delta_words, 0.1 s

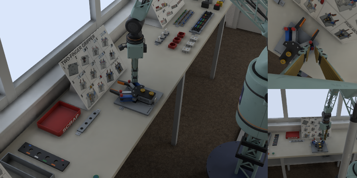R 8 1225 1547, 0 100 0, -4 0 100, 23. Base. Camera 2105, 0 65 76, 100 0 0

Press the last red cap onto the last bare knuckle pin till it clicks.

R up 20 B500500500
